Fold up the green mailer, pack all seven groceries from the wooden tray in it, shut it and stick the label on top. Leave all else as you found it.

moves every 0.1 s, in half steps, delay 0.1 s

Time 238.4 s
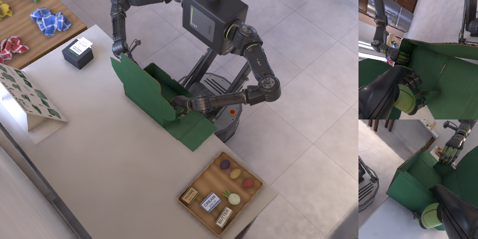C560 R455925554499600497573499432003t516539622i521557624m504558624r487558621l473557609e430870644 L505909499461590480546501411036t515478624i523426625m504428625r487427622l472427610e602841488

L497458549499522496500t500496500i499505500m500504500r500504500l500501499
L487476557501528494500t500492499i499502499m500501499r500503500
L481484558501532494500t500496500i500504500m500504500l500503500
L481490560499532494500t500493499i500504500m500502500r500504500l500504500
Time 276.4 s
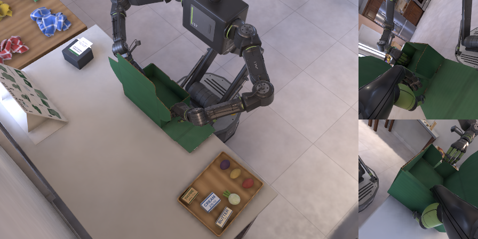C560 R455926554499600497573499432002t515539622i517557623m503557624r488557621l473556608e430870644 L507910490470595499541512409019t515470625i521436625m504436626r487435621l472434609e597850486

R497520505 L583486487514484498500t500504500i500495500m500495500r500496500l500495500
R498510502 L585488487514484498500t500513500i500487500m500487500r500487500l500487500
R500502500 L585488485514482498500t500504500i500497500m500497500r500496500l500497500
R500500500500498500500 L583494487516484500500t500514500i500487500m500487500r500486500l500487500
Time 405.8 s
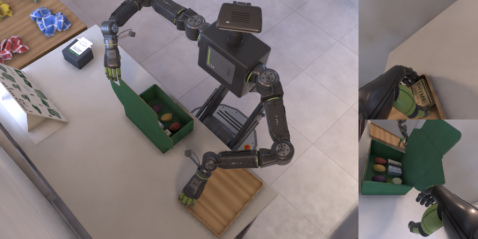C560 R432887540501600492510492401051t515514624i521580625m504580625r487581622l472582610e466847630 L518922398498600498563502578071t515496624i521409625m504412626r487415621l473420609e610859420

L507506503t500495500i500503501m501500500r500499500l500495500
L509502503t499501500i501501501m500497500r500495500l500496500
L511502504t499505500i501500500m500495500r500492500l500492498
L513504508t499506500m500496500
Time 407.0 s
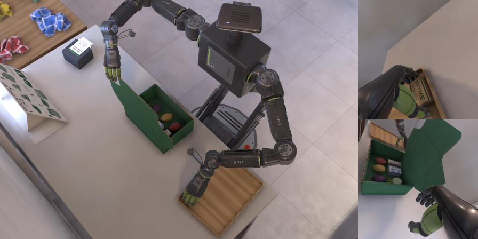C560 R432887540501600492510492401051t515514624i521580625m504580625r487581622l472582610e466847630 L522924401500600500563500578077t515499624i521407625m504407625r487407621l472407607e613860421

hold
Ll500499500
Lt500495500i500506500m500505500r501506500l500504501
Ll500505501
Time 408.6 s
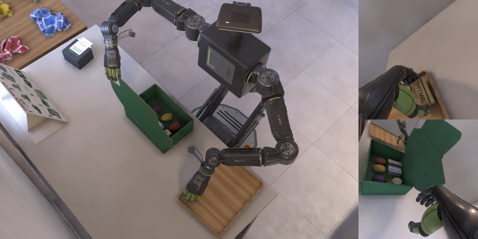C560 R432887539501600492510492401051t515514624i521580625m504580625r487581622l472582610e466847630 L522916402500600500563500578065t515494625i521415625m504414625r488414621l473418609e614858421

L547430553
L545442566
L530454578
L512464589
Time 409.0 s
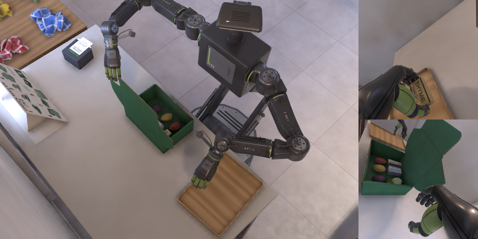C560 R432887540501600492509492401051t515514624i521580625m504580625r487581622l472582610e466846630 L531903414500600499563501578065t515494625i521415625m504414625r488414621l473418609e623852422

L501468597
L495472596e454490489
L476478591500502500500e427490487
L454484584500504500500e405494486
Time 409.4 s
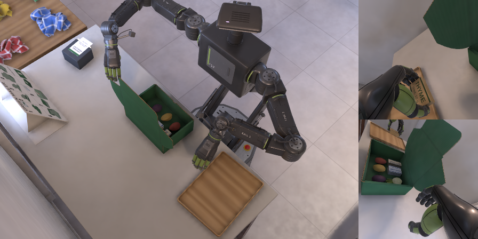C560 R432887540501600492510492401051t515514624i521580625m504580625r487581622l472582610e466847630 L531896434500600499563501578065t515494625i521415625m504414625r488414621l473418609e618850421

L437490577502506500500e386496495
Re500500500 L428494572502506498500e381500502
L426496572502508500500e381500513
Re500506500 L428500572500508500500
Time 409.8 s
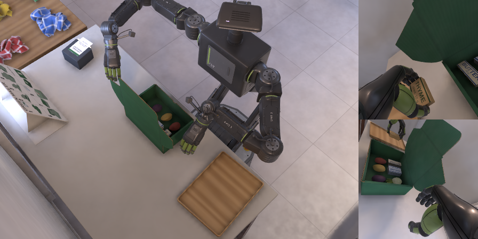C560 R432888540501600492510492401051t515514624i521580625m504580625r487581622l472582610e466846630 L516895451500600500566500575065t515494625i521415625m504414625r488414621l473418609e595849419

L430496570500506500500
L430498570500506502500
L428504572500506502500
L426500572500506502500t499486499i500508500
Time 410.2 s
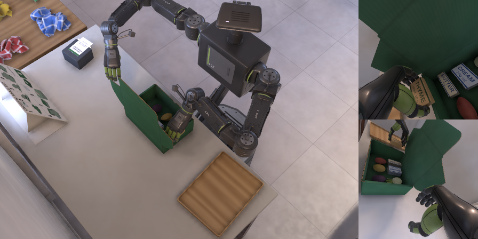C560 R432887540501600492509492401051t515514624i521580625m504580625r487581622l472582610e466846630 L500895466500600500570500572065t515494625i521415625m504414625r488414621l473418609e572849425

L428496572500506500500
L432498571500506500500
L437510566500506502500e430502557
L444528557500506502500e445510551
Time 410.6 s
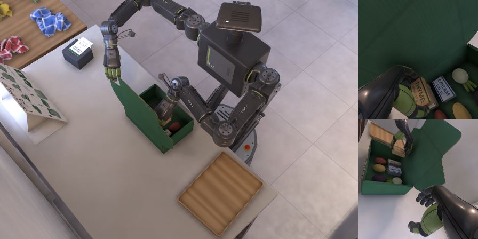C560 R432887540501600492510492401051t515514624i521580625m504580625r487581622l472582610e466847630 L484895482501600500573499568065t514494624i521415625m504414625r488414621l473418609e552850437

L465558534e467528535
L488580514
L504574499
L506548497
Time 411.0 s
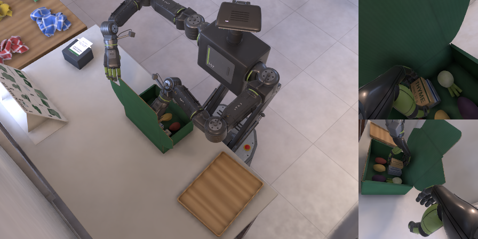C560 R432888540501600492510492401051t515514624i521580625m504580625r487581622l472582610e466846630 L477909488501600500574499567064t514494624i521415625m504414625r488414621l473418609e544855444

L506532497
L504522497
L502514498
L502508500
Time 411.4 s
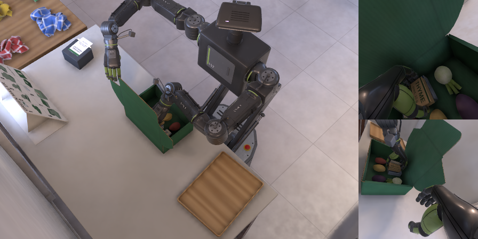C560 R432887540501600492510492401051t515514624i521580625m504580625r487581622l472582610e466846630 L478916487500600500574500567064t514494624i521415625m504414625r488414621l473418609e545861445

L502504500
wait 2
Lt500489500i500506500m500502500
Lt500496500i500502500m500501500r500501500
Lt500501500i500499500m500499500r500499500l500499500
Lt500503500i500497500m500497500r500496500l500496500
Lt500505500i500495500m500494500r500494500
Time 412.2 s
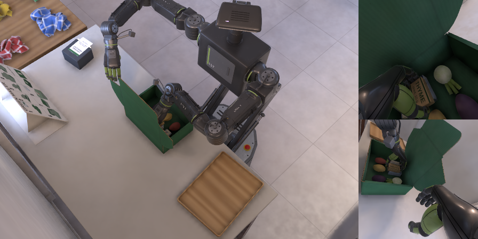C560 R432887540501600492510492401051t515514624i521580625m504580625r487581622l472582610e466846630 L478917487500600500574500567066t514496624i521414625m504414625r488414621l473418609e545861445

Lt500506500i500493500m500492500r500493500l501490499
Lt501503500m500491499l501493499
Lt501500500i500497500
Lm500495499l499497499
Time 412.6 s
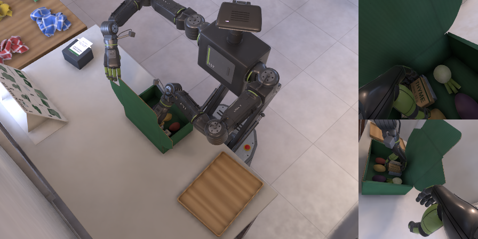C560 R432887540501600492510492401051t515514624i521580625m504580625r487581622l472582610e466846630 L478917488500600500574500567078t514501624i521407625m504408626r488407622l473408608e545861445

Ll499497499
hold
Lm501498500
Lm501499500
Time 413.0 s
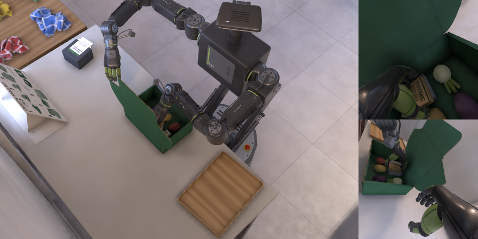C560 R432887540501600492510492401051t515514624i521580625m504580625r487581622l472582610e466846630 L478917488500600500574500567079t515500624i521407625m504405625r487406622l472405607e545861445

L502492500
L504470501
L508446501m500501500e497466494
L520426499
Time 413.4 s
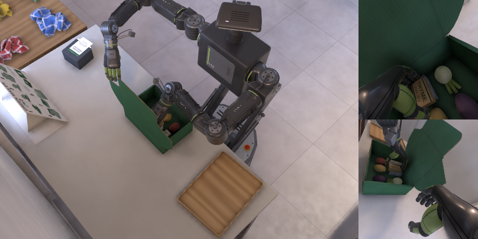C560 R432887540501600492510492401051t515514624i521580625m504580625r487581622l472582610e466846630 L478913488500600500574500567079t515500624i521407625m505404625r488406622l472405607e545860444

L532414497t500501500r500499500l500499500
L548418482504498501500
L561432464509494505500t500502500i500498500m499499500r500498500l500498499
L570450445513490508500r500498500e576484440
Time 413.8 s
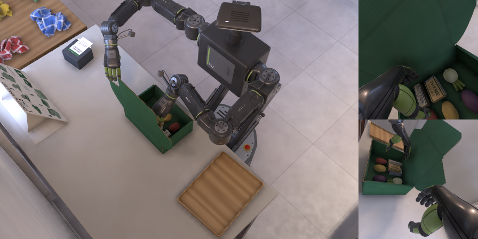C560 R432887540501600491510491401051t515514624i521580625m504580625r487581622l472582610e466847630 L486896485499600502573500568080t515501624i521407625m505405625r487406622l472405607e549852440

L572464432520486511500t500503500i500496500m500497500r500497500l500496498e599496434
Re500502500 L574474428524484512500m500498500
L574478428524482512500t500504500i500496500m500497500r500496500l499495498
L574480430522482511500i500498500l499496498e625510458
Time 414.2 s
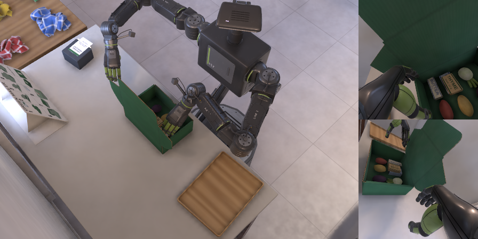C560 R432888539501600492510492401051t515514624i521580625m504580625r487581622l472582610e466846630 L501889471489598516566495575086t515504624i521402625m504403625r487403622l473404607e570851426

L572476430522482513500t500503500i500497500m500496500r500496500l499495498e635502469
L570478426522484513500e643504482
L565480425524484512500t500502500i500498500m500497500r500497500l500496498
L552480419524482512500
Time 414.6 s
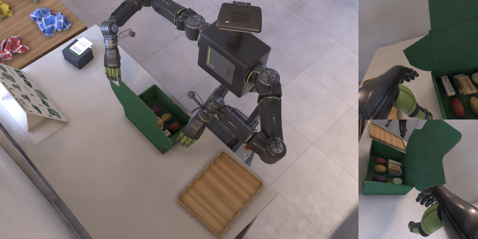C560 R432887540501600491509491401051t515514624i521580625m504580625r487581622l472582610e466847630 L515884456477593530556488582093t515507624i521399625m504399625r487398622l472400605e599853419

L539480413522482513500t500502500i500498500m500498500r500498500l500497499
L530478408522484513500m500498500
L526478407522484513500t500502499i500498499m500497500r500498500l500498499
L524478407522482513500
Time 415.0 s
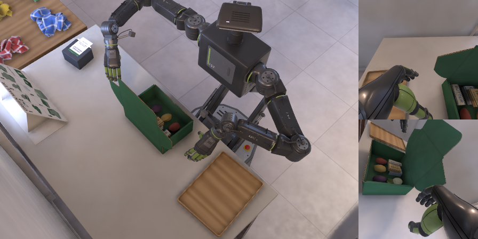C560 R432887540501600492510492401051t515514624i521580625m504580625r487581622l472582610e466847630 L523880438464583542547478585096t515509624i521398625m504397625r487396622l472399604e623853422

L526478407523482515500t500502499i500496499m500498500r500498500l500497498
L524478407523482515500
L517476412522482513500t500502500m500499500r500498500
L491474431524482512500m500499500r500499500l499498499
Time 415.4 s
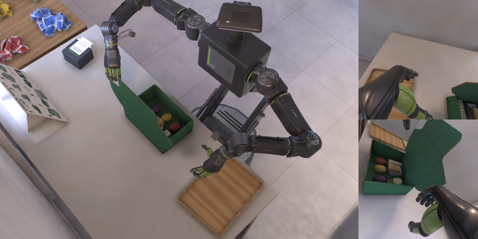C560 R432887540501600492510492401051t515514624i521580625m504580625r487581622l472582610e466847630 L527874418449571549539468586096t515511623i521397625m504395625r487394622l473398604e635852426

L461472447522482513500e465500485
L438472463522482513500
L429470473520484513500
L440478481516486510500
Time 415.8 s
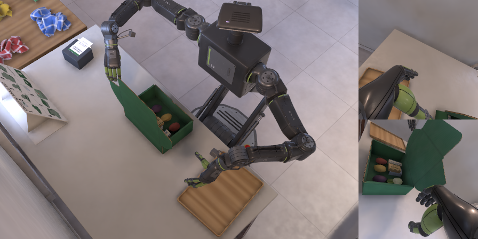C560 R432887539500600492510492401051t515514624i521580625m504580625r487581622l472582610e466847630 L517868407437556553532456584096t515513623i521396625m504394625r487393622l472396602e628852424

L460484488511490506500
L481490495
hold
L504498499500498502500
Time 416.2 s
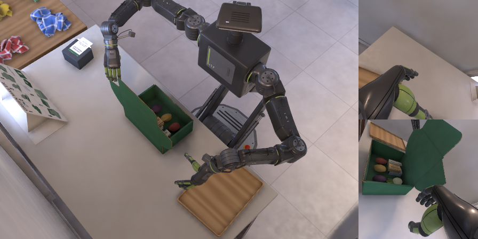C560 R432887539501600492510492401051t515514624i521580625m504580625r487581622l472582610e466847630 L509865404432550553529451583096t515512623i521396625m504394625r487393622l472396602e620853421

hold
L502500502500500500500
Li500498499
Lt517490503i500494498m500497500
Lt548461497i502483492m500484497r500493497l499498499
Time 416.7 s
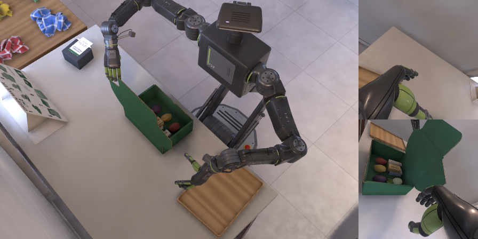C560 R432887539501600492510492401051t515514624i521580625m504580625r487581622l472582610e466847630 L509865404431550553529451583096t515512623i521396625m504394625r487393622l472396602e620854422

Lt560430479i504467480m500471491r498479491l496494496
Lt539411459i505467476m501462482r497474486l492488490
Lt497417454i504476479m501469481r496472481l491486488
Lm500485489l492486486
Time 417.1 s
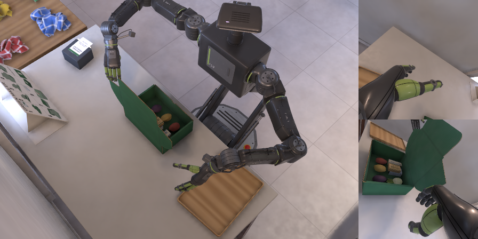C560 R432887540501600492510492401051t515514624i521580625m504580625r487581622l472582610e466847630 L509865405431550553529451583068t577450607i525368609m504365617r486375614l468391600e620854422

Lt480475485m500493492r498489490l495491490
Lr499495495
Lt495498500 B499499500
Lm500499499r500499499 B495493500
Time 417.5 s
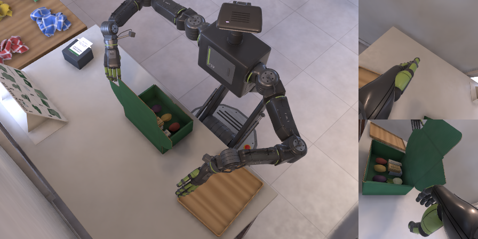C560 R432887539501600492510492401051t515514624i521580625m504580625r487581622l472582610e466847630 L509865405431550553529451583028t558397575i526360601m504348603r483356599l461380589e620854422

B488483500
Lt500499499 B479471500
B471461500
B466455500
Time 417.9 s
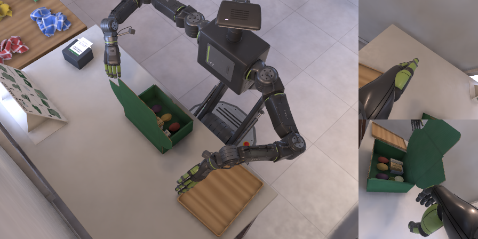C560 R432887546500600492510492401051t515514624i521580625m504580625r487581622l472582610e466847639 L509866411431549553529451582028t555397576i526360601m504347602r483355598l461380589e619854430

B465453500
Lt501500500 B467455500
B471461500
B478469500
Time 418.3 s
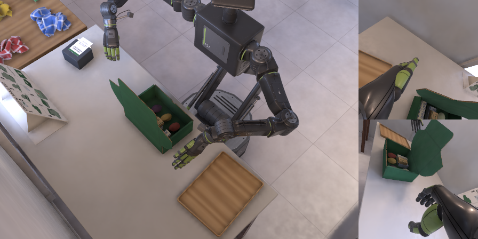C560 R428887573501600491510491401051t515514624i521580625m504580625r487581622l472582610e462847663 L505865438431550553529452583028t556396574i526360601m504347602r483355598l461380589e616854454

Lt497499500 B486480500
hold
hold
Lt501500500
